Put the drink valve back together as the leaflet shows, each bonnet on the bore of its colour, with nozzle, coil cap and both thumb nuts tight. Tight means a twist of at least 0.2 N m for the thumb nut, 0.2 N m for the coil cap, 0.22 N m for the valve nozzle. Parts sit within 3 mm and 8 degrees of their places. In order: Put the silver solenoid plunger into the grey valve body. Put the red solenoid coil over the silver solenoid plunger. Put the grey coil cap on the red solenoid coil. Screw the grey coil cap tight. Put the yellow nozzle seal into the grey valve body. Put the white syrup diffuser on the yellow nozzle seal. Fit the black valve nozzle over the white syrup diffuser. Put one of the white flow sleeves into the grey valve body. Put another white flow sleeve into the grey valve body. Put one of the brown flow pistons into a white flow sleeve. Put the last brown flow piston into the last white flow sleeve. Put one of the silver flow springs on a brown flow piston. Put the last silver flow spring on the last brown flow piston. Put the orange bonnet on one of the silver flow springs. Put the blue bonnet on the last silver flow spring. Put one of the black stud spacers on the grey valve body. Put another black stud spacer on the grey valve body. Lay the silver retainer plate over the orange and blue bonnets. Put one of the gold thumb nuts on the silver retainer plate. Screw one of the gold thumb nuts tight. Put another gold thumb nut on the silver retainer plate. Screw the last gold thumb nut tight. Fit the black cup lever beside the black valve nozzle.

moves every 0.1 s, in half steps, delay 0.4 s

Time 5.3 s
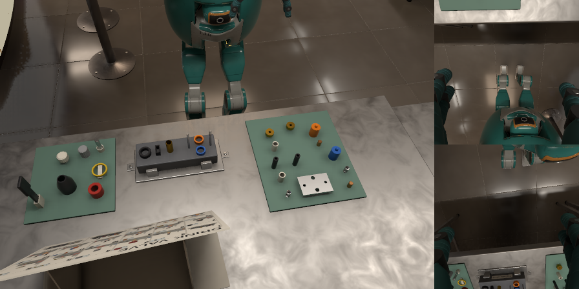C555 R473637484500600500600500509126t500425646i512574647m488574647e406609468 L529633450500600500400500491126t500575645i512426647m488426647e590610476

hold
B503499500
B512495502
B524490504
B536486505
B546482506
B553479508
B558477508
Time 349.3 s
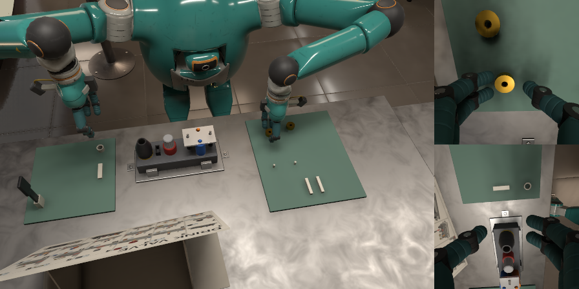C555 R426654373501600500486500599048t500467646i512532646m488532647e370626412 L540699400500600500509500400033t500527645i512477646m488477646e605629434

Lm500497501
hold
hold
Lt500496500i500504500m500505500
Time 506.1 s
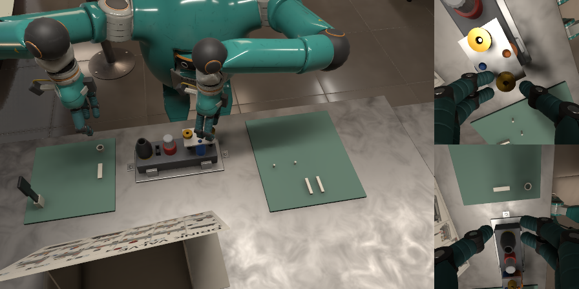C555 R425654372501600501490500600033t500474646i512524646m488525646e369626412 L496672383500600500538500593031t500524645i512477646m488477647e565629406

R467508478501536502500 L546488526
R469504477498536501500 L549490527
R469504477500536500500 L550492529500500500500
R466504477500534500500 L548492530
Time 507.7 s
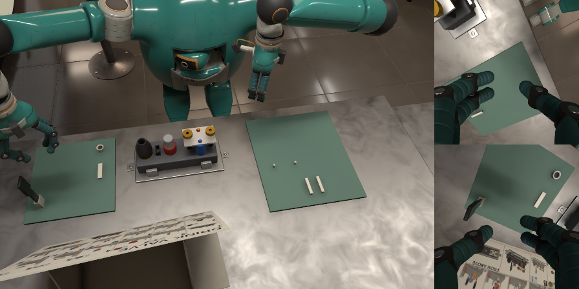C555 R397658353501600500582500557033t500474646i512524646m488525646e366629415 L530657403500600499538501592031t500524645i512477646m488477647e598621429

R469512477498532501500
R471522481498526501500
R479530488500518500500
R490534494
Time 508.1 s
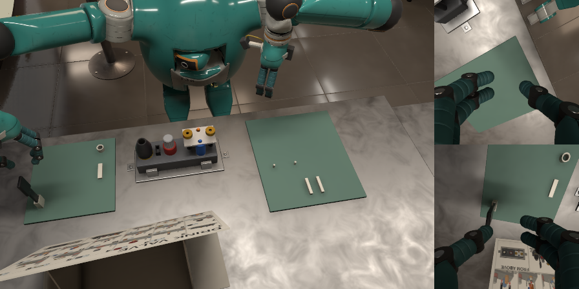C555 R390659349501600500593499537033t500474646i512524646m488525646e367629413 L533657404500600500538500592031t500524645i512477646m488477647e599621431

R497530499
R500520500
R502510499
hold
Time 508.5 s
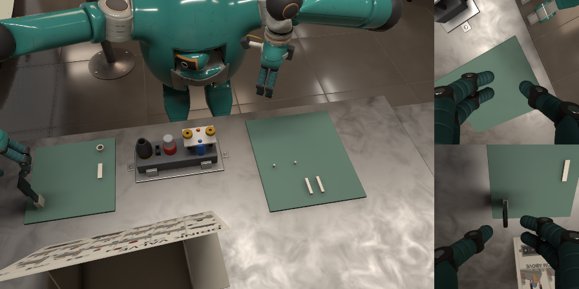C555 R384664344501600500599499517033t500474646i512524646m488525646e367630413 L533656404500600500538500592031t500524645i512477646m488477647e599621431

hold
hold
R501502502
R501504502
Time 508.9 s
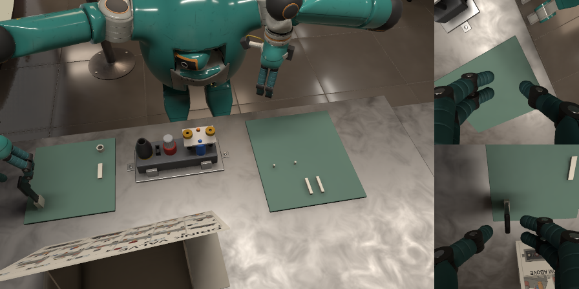C555 R384668344501600500599500517033t500474646i512524646m488525646e366631414 L533656404500600500538500593031t500524645i512477646m488477647e599621431

R500508500
R500510500
R500512500501502502500
R500510500
R502512499
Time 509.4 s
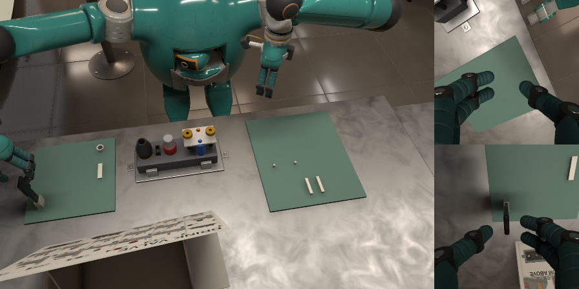C555 R384669344501600500599500517033t500474646i512524646m488525646e366631414 L533656404500600500538500592031t500524645i512477646m488477647e599621431

R502512499
R500512500
R500512500
R500512500
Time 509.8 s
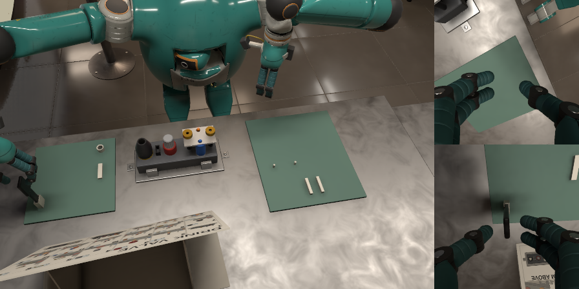C555 R385671344500600500599500516033t500474646i512524646m488525646e365632414 L533656404500600500538500592031t500524645i512477646m488477647e599621431

R500510500
R500510500
R500512500
R500510500
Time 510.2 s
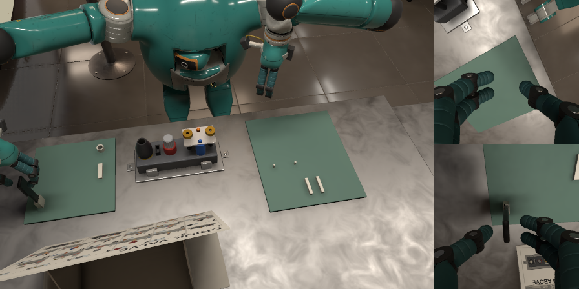C555 R385674344500600500599500516033t500474646i512524646m488525646e365633414 L533656404500600500538500592031t500524645i512477646m488477647e599621431

R500508500
hold
R500502500
hold
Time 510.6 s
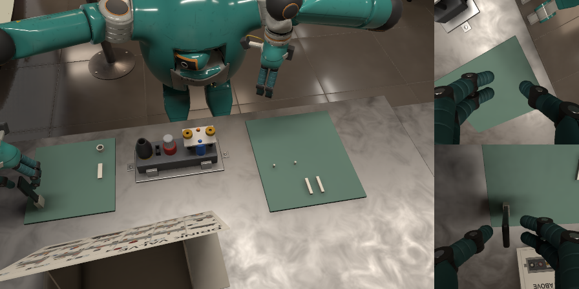C555 R385676344500600500599500516033t500474646i512524646m488525646e365633414 L533656404500600500538500593031t500524645i512477646m488477647e599621431

hold
Rt500501500m500499500
Rt500505500i500496500m500495500
hold
Rt500505500i500496500m500495500
Rt500505500i500496500m500495500
Rt500505500i500496500m500495500
